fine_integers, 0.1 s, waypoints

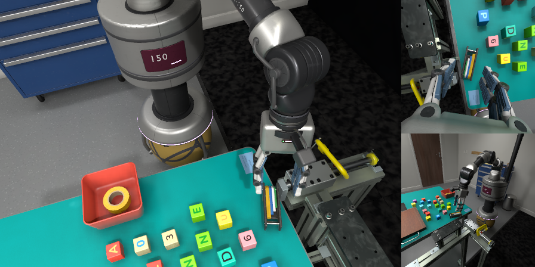R 723 131 854, 21 -9 -97, -37 -93 0, 63. Camera 976 -59 1405, -61 11 -79, 28 96 -8
72322,13145,85366,30204,-5808,3535,6259

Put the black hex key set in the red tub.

72323,13106,85370,30283,-5592,3509,6259
